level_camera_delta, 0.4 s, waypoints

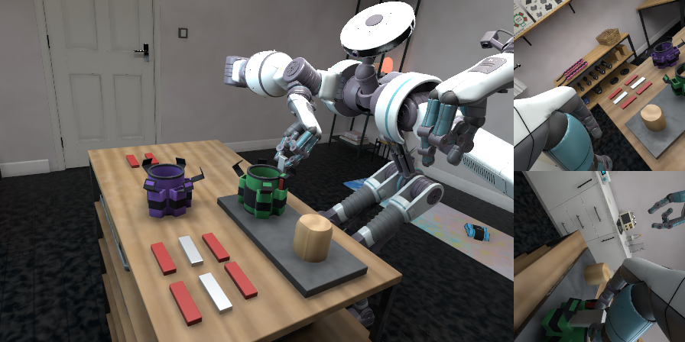R 105 305 824, -49 82 -29, 51 0 -86, 9, tips 22 36 153, 25 76 155, 9 55 79. L 327 160 521, 0 100 0, 94 0 33, 19, tips 22 -31 153, 22 -86 155, 8 -54 93. Camera 463, 4 39 92, 100 -10 0

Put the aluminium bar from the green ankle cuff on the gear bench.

R500440500500500500491t502521493i503478492m500500500 L501500501499500500501t500500500i500500500m500500500
